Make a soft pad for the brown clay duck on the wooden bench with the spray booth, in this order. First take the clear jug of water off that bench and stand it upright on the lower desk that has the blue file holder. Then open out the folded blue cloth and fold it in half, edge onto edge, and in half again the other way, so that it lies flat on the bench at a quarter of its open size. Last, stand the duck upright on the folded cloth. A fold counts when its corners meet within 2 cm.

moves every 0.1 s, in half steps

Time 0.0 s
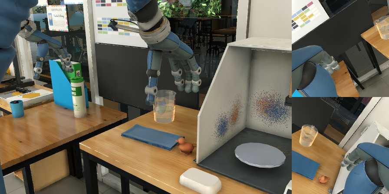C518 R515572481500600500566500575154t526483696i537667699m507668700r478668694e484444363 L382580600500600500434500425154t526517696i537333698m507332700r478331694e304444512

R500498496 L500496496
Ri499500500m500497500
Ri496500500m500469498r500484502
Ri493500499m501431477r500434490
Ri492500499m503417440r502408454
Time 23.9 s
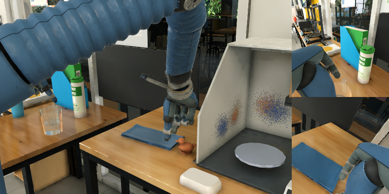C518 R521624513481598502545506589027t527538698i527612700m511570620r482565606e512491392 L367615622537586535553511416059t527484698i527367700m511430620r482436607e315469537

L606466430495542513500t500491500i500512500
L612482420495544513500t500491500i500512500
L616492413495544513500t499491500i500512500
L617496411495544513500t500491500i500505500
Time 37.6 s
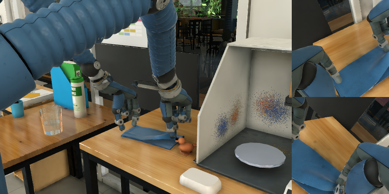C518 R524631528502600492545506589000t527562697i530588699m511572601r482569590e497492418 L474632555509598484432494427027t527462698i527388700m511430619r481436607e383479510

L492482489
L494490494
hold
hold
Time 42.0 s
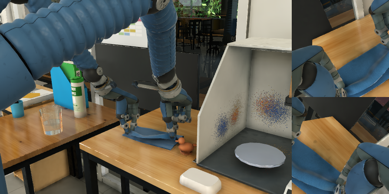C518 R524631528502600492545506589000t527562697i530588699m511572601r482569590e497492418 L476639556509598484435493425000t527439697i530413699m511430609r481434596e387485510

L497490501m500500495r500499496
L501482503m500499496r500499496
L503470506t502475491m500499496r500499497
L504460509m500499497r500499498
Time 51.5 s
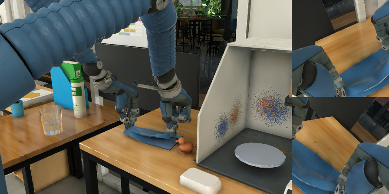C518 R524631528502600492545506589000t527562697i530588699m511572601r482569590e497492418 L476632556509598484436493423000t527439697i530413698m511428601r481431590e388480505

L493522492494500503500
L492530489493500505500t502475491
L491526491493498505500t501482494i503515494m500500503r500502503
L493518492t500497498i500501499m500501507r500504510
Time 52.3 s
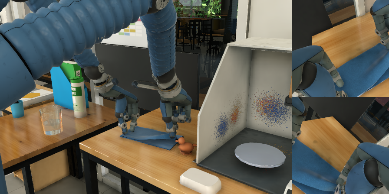C518 R524631528502600492545506589000t527562697i530588699m511572601r482569590e497492418 L475638554506598480437488423007t526449698i529402700m511430613r481435605e390483505

Lm500500504
Lt500499500m500500504
Lm500500503
hold
Li500500499
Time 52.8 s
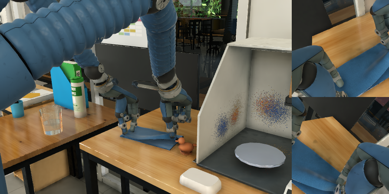C518 R524631528502600492545506589000t527562697i530588699m511572601r482569590e497492418 L475638554506598480437488423006t526448698i529403700m511430619r481436607e390483506

Lm500500501
Lt500503500i500497500
L496496498t500511500i498488500
L496494495503500499500t500512500i498488500
L495490493504500497500i498490500
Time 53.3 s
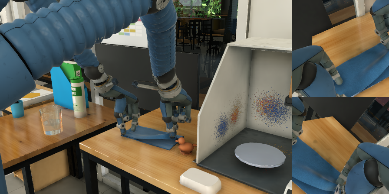C518 R524631528502600492545506589000t527562697i530588699m511572601r482569590e497492418 L475637554506598480437488423022t526459698i528392700m511430620r481436607e390483505

L496490491i499493500
L494490490504500497500i499497500
L494492490504500497500i500500501
L493494492i500502500
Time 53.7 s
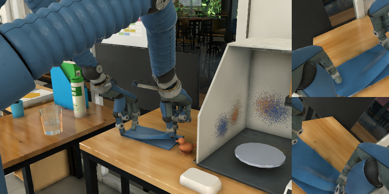C518 R524631528502600492545506589000t527562697i530588699m511572601r482569590e497492418 L474636553507598482437491423026t526461698i527388700m511430620r481436607e389481505

L493496492
L493496492501500498500
L492496493
L492496493501500498500
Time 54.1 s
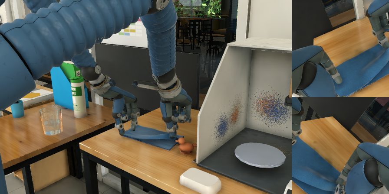C518 R524631528502600492545506589000t527562697i530588699m511572601r482569590e497492418 L474636552508598483437492423025t526461698i527390700m511430620r481436607e388480505

L492500493501500498500
L494504494
L495510497
L496512498
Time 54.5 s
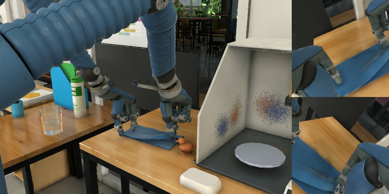C518 R524631528502600492545506589000t527562697i530588699m511572601r482569590e497492418 L473637551509598484437493423025t526461698i527390700m511430620r481436607e388480506

L496512498
L496508498
hold
hold
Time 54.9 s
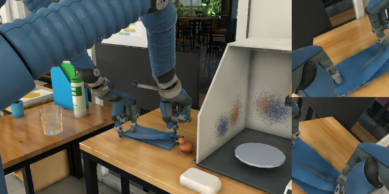C518 R524631528502600492545506589000t527562697i530588699m511572601r482569590e497492418 L473638551509598484437493423025t526461698i528390700m511430620r481436607e388482507

L497500501t500495500i500503500
L499500502499500502500t500487500i501511501
L502500505496500503500t500487500
L503500504t500499499i500502499
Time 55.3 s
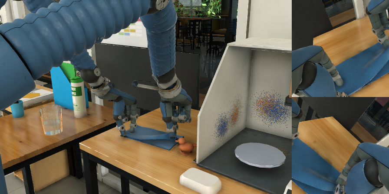C518 R524631528502600492545506589000t527562697i530588699m511572601r482569590e497492418 L474638552509598483437493423008t526449698i528399701m511430620r481436607e388482507

L503500504496500503500t501491498i501510497m500500498r500500498
L503500504496500503500t502483495i503517495m500501495r500500495
L503498506496500503500t503474493i504525493m500501495
L503498506496500503500t502480493i503519493m500500495r500500495
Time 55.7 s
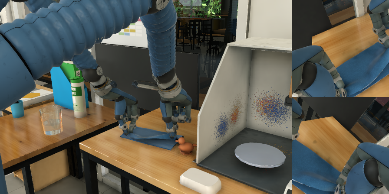C518 R524631528502600492545506589000t527562697i530588699m511572601r482569590e497492418 L474639553507598481437490423000t528438695i531412697m511431615r481436602e389483506

L503496506t501486496i502512496m500500495r500500495
L504496509498500504500t500490497i501509497m500500495r500499495
L502496508t500493498i501506498m500500495r500499496
L503498506499500502500t500496499i501504499m500500495r500499496
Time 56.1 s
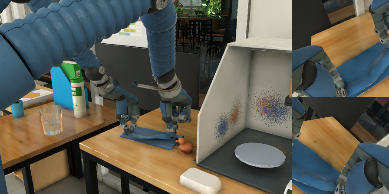C518 R524631528502600492545506589000t527562697i530588699m511572601r482569590e497492418 L475639554505598480437487423000t528437696i530411697m511430608r481434596e391484505

Lt500499500i500501500m500500495r500499496
L499498502500500500500t499501501i499499501m500500495r500499496
Lt499502501i499497501m500499497r500498498
Lt499503501m500499500r500499501
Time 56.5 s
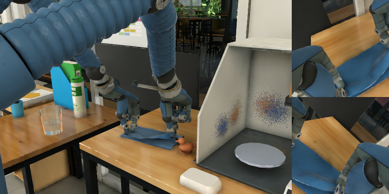C518 R524631528502600492545506589000t527562697i530588699m511572601r482569590e497492418 L476639554505598479437487423000t527439697i530410698m511430603r481433591e391485505

Lm500499504r500500503
Lt500502501i500497502m500500506r500501505
Lm500501506r500501505
Lt500501500m500501506r500501505
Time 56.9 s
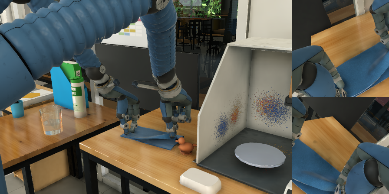C518 R524631528502600492545506589000t527562697i530588699m511572601r482569590e497492418 L475639554505598479437487423000t527442698i530409699m511430610r481434597e391485505

Lm500500505r500501504
Lm500500504r500501504
L496500498501500498500i499498500m500500503r500501503
L496502495505500496500r500500503
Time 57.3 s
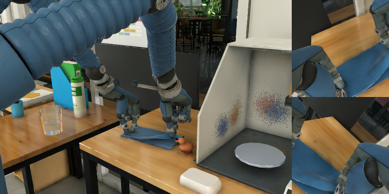C518 R524631528502600492545506589000t527562697i530588699m511572601r482569590e497492418 L476639554506598480437488423000t527442697i530409699m511430615r481435602e391485505

L494502494506500494500t500493499i500505499r500500501
Lt501483495i502514495m500500497r500499497
L495500497504500497500t503475491i504523491m500500495r500500495
Lt502476491i504523491m500500495r500500495
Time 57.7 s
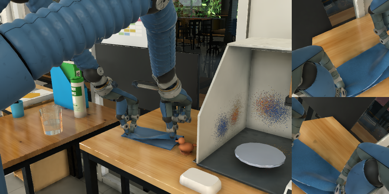C518 R524631528502600492545506589000t527562697i530588699m511572601r482569590e497492418 L475639554508598482437491423000t527437696i530413698m511430612r481435599e390484506

L498494499m500500495r500499496
L499488502m500500495r500499496
L500476504t502476491m500500495r500499496
L502464508i504522491m500500495r500499496
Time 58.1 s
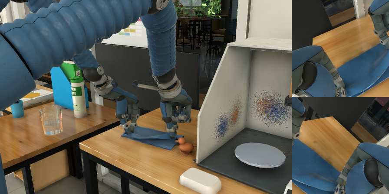C518 R524631528502600492545506589000t527562697i530588699m511572601r482569590e497492418 L476638554508598483437491423000t527436696i530413699m511430605r481433594e390483506

L503458511m500499496r500499496
L503460511t502476491i504523491r500498497
L502470508m500498498
L501482503
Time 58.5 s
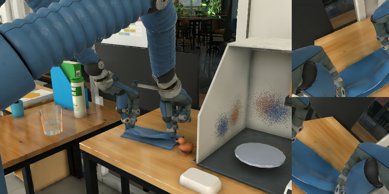C518 R524631528502600492545506589000t527562697i530588699m511572601r482569590e497492418 L476632556508598483437491423000t527436697i530413699m511428601r481431590e389480504

Lt502475490i504523490
Lt502475491
hold
hold
Li504524490
Lt502475490
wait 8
R490484493502500501500 L491484495
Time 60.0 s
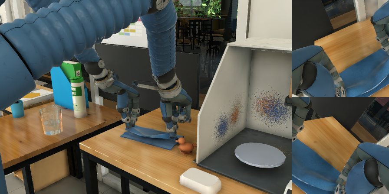C518 R524631528502600492545506589000t527562697i530588699m511572601r482569590e497492418 L477632556508598483437491423000t527436697i530413699m511428601r481431590e389480504

R482466488504500502500e508494486 L484466491501502498500
R470436477506502501500e501462473 L475436484503504495500
R456410467510504503500 L464408478506506494500
R448390458511506506500 L454388471506508494500
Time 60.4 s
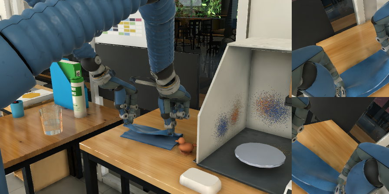C518 R521624526501600495546504589000t527562697i530588699m511572601r482569590e495484414 L474625554509598484436494424000t527436697i530413699m511428601r481431590e384473503

R442380452511506506500 L448378465506510494500
R433382448510506507500e486416433 L441378461505510496500
R427388442510506507500e485420428 L437382457503512495500
R419398435510506507500e491428420 L428390452503512495500
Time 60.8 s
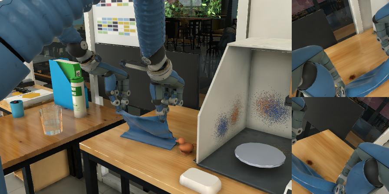C518 R512606519498600503549499587000t527562697i530588699m511572601r482569590e490467404 L466607549513599488432500427000t527436697i530413699m511428601r481431590e371457500

R413406430510506507500e498438412 L420394445503512495500
R407412424510506507500 L413400441503512495500
R404416421509506509500 L413402439505512496500e389432483
R404418418509504509500 L413406439502510496500
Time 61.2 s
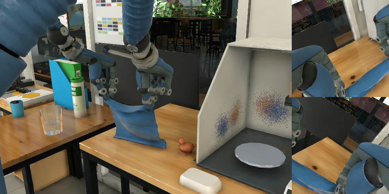C518 R499591509496599510552493585000t527562697i530588699m511572601r482569590e491457387 L454591541516598491428506431000t527436697i530413699m511428601r481431590e353444497

R407422420508504511500 L418410442502510496500
R416430429506504510500 L430426453501508498500
R428442440504502509500 L447444464500508500500
R451464460 L469472481
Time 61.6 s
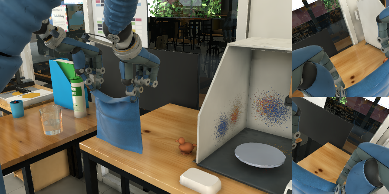C518 R486579498492598517555490583000t527562697i530588699m511572601r482569590e491452372 L443578533519598494426510434000t527436697i530413699m511428601r481431590e336435492

R473486478500500504500 L490496497
R497512501 L508522514
R514532517498500504500 L521540528
R528550531497500505500 L532556538496500503500
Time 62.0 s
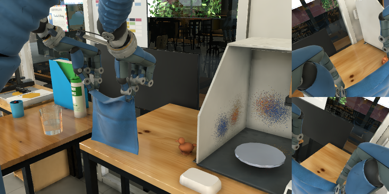C518 R483578497491598517555490583000t527562697i530588699m511572601r482569590e492452370 L442579533518598492425509435000t527436697i530413699m511428601r481431590e337436494

R536562542495502504500 L539564549495498504500
R545570552493504508500 L546570554492494507500
R549574556492508511500e502542601 L550572559489492508500
R556578560490510515500e489540612 L552574563485490510500
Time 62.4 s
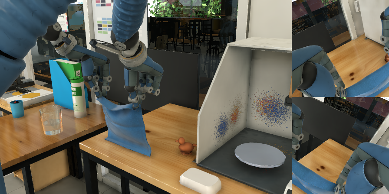C518 R490590504487598513556497583000t527562697i530588699m511572601r482569590e494457381 L450591542514598488425502434000t527436697i530413699m511428601r481431590e348444501

R560578562489510517500e490548615 L554576564484490512500
R559576567489512517500e513574601 L556576565484490512500
R560576569489512517500e548608579 L556578565484488512500
R561578567489512517500e571636562 L557578563485488510500
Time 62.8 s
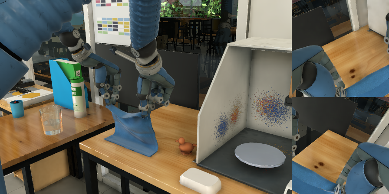C518 R497601513478597507560508580000t527562697i530588699m511572601r482569590e495466396 L457602550507598479428491431000t527436697i530413699m511428601r481431590e363455505

R561582563489512517500e571648557 L555580562485488510500
R558586561489512517500e562654557 L553582561487488511500
R554588559489512517500e550658559 L552584560486488513500
R554590559489512517500 L552586560486488513500
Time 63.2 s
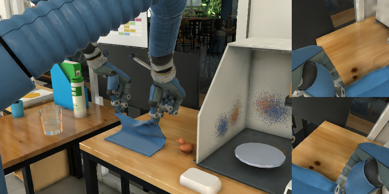C518 R506614523469595500562521575000t527562697i530588699m511572601r482569590e505488403 L465614559502595469433478429000t527436697i530413699m511428601r481431590e378471509

R555590557489512517500 L552584560487488511500
R557584558489512517500 L553580561487490511500
R556578560489512517500 L552574563488490509500
R552566556490512515500 L548562558488490509500
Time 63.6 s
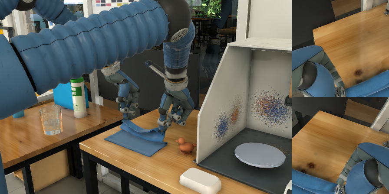C518 R515629533458591493564535569000t527562697i530588699m511572601r482569590e507510414 L474629570495591459440465428000t527436697i530413699m511428601r481431590e390493513

R546556550493510512500 L544552553491490509500
R536542538495508509500t502521492i503481492m500499502r500499501 L533538541494492506500t502479492i504520492m500501502r500501502
R523528524497506505500t501507497i501494497m500497506r500497507 L522524526496494503500t500494497i501506497m499499506r500502507
R511514513t500492501i499508501m499500510r499500511 L510512510t500510500i499491500m499502514r500502508
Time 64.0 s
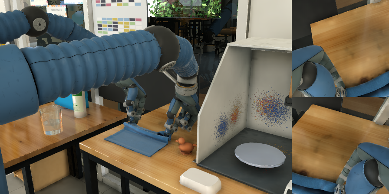C518 R522636541451587490563543564000t527562697i530588698m511571604r482567593e502528424 L481636577492588453445457429000t527437697i531412699m511428604r481432593e394515517

Rt499488501i498512501m499499514r500498513 Lt499514501i498488501m500502514r500503511
R500498500502502496500t499487502i498512502 L499498502504500497500t499515502i498487502r500502510
R502496501503502495500t500493501i499506501m500499506r500498505 L501498503t500507501i499494501m500500504
R506494506504500493500t501498500i500501500m500500503 L507496508506502494500t500501500m500500503
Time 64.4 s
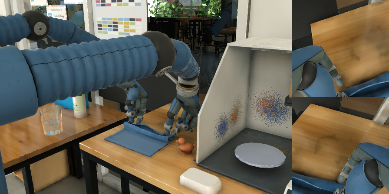C518 R523637541451587491564543564009t526550698i529600700m511570618r482565606e500529425 L482637578492588454445457428010t526451698i529400700m511430618r482435605e394517517

R511494513506500489500 L512496516508504493500
R515492519508498486500t500501500 L516494520512506491500m500500501
R519490524507498483500t500499500i500501500 L519492524513508489500t500501500i500499500
R515484522507498483500t500490500i499510500 L516484520513508489500t500510500i499491500
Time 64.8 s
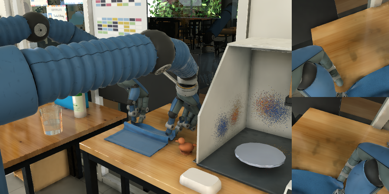C518 R525637544456589493566538565010t527550698i529600700m511570620r481565607e500529426 L484637581494590457442462428010t526450698i529400700m511430620r481435606e394518518

R512476516506498485500t500487500i498512500 L512474516513508489500t500513500i498488500
R503462504507498488500t500490500e496494507 L502460505
R491446491i499504500e506474489 L491444491508504493500
R479438472507498492500e520448472 L475440475506502494500
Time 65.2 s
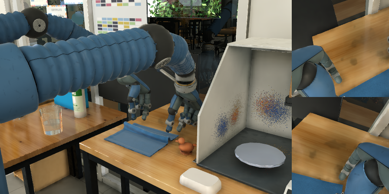C518 R527633547463593495568530567028t526537698i527612700m511570620r481565607e500524426 L486633583497593463437470428028t526463698i527388700m511430620r481435606e393513518

R464442453507494492500e527432455 L458442459508504493500
R452452437507492490500e528422445 L443454446509506491500
R441464425510488490500 L429466434512508491500
R432474415511486488500 L420474425512510491500
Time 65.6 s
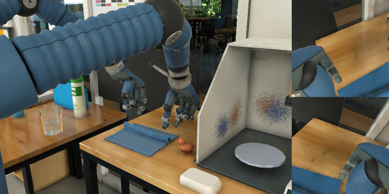C518 R522626539468595499567523571028t526537698i527612700m511570620r481565607e504507416 L480626577501595469434477428029t526463698i527388700m511430620r481435606e387492515

R427480408511484488500 L412480418512512491500
R423482403511482488500e482396463 L409482416512514491500
R424482402511482488500e457392483 L409484416510514490500
R431486413508484489500e452410497 L422486426509512491500
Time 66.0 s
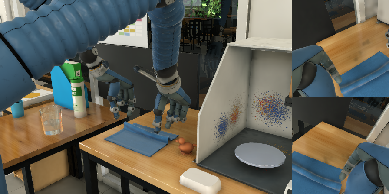C518 R512623526475597505562512578028t526537698i527612700m511570620r481565607e500486409 L467623565506597478429489431029t526463698i527388700m511430620r481435606e373475517

R442492427505488491500e468444496 L438490439507510492500
R454496443502492492500e504484480 L449492452503510495500
R460498453502496496500e545516451 L458494459502508496500
R465500451504496497500e557526442 L461496463501508498500
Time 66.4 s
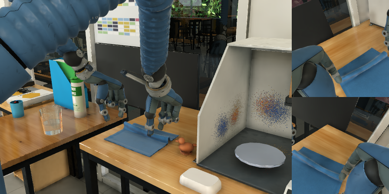C518 R506621518480598508559505581028t526537698i527612700m511570620r481565607e499478404 L459622558510598482426495433029t526463698i527388700m511430620r481435606e361470522

R461502442504492497500e548524446 L461492458504508497500
R447498430507488495500e560536428 L442490448507508495500
R434492416510486490500e567542407 L424488431510510490500
R434490416511484488500e560542410 L421488427510510490500e408504548
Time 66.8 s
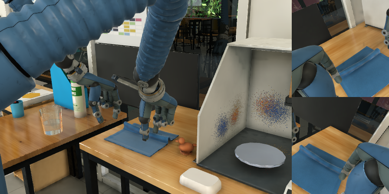C518 R499621507485598511554499584028t526537698i527612700m511570620r481565607e509482390 L451621550512598487423501437029t526463698i527388700m511430620r481435606e352467525

R443488428510486490500 L432488436508510489500e421510544
R464494453 L458492456e452512529
L477498479e482510515
R494504490 Le498508508
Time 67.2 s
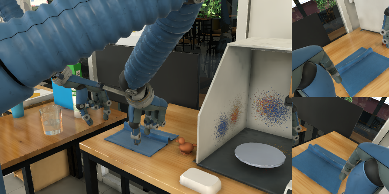C518 R492619498489598516550492586028t526537698i527612700m511570620r481565607e516487379 L443619542517598491421509440029t526463698i527388700m511430620r481435606e340468531

hold
hold
hold
hold
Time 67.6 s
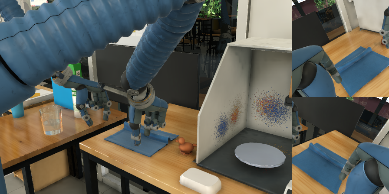C518 R492620498488598514549493587028t526537698i527612700m511570620r481565607e515487379 L443619542516598490420507440029t526463698i527388700m511430620r481435606e340468531

hold
R501510510497500501500 L507510499498498504500
R504526523494502503500 L521526500496494507500
R507550538487504507500 L538550500492490511500
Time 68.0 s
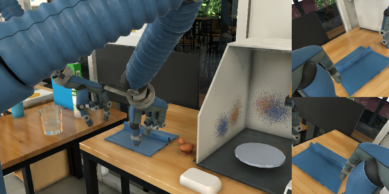C518 R492621499488598513549494587028t526537698i527612700m511570620r481565607e515487381 L443621542515598489421505440029t526463698i527388700m511430620r481435606e343468530

R509566550484504509500 L552566501490486515500
R511570551484504509500 L555574500490484515500
R509566546487504507500e455518608 L548570499491486513500
R505556528494504503500e474530577 L531558497
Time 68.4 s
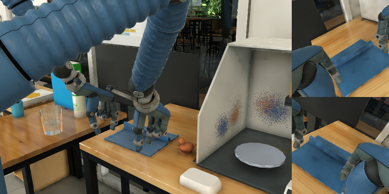C518 R494632506482598504551506586028t526537698i527612700m511570620r481565607e508487398 L451632542508598483425494434029t526463698i527388700m511430620r481435606e361472524

R500544513e493538546 L515546494
R497530501501502498500e507540520 L501530494
R492518493e512534507 L494520490503498499500
R488508484 L486510483
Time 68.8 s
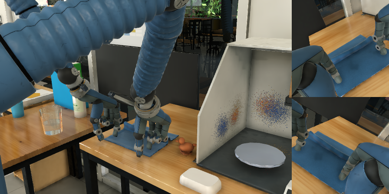C518 R494638508481598503551507585028t526537698i527612700m511570620r481565607e507491402 L453638542506598482427493433029t526463698i527388700m511430620r481435606e366477524

R479502475 L480504473
R474502468 L473500467
R471500466 L466500461
R470500463 L466500461
